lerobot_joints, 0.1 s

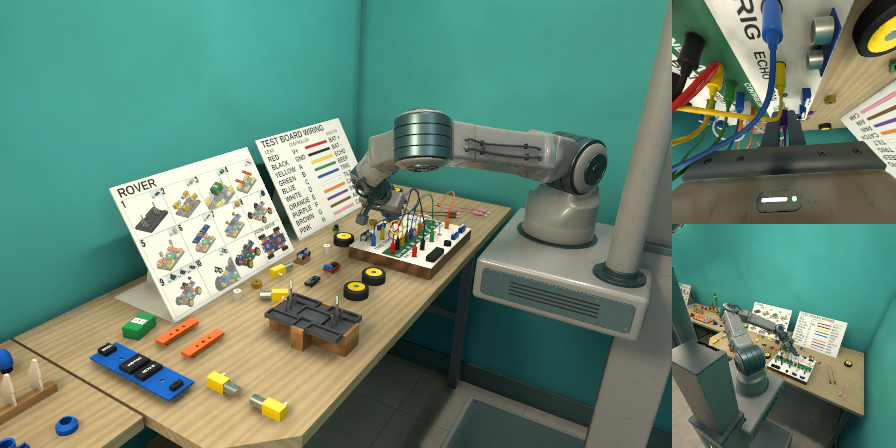R joints -62 76 -67 118 -138 -36 -111, 485 -68 81, 0 -69 -73, 100 0 0, 10. Torso joints 532. Base. Camera -73 1168 609, 47 -80 -38, -85 -52 2
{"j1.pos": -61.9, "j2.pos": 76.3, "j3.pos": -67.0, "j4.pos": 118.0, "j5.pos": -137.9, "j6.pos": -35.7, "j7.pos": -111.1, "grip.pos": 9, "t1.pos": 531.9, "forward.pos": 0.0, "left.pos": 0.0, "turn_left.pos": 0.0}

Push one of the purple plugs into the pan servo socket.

{"j1.pos": -61.9, "j2.pos": 76.3, "j3.pos": -67.0, "j4.pos": 118.0, "j5.pos": -137.9, "j6.pos": -35.7, "j7.pos": -111.1, "grip.pos": 0, "t1.pos": 531.9, "forward.pos": 0.0, "left.pos": 0.0, "turn_left.pos": 0.0}
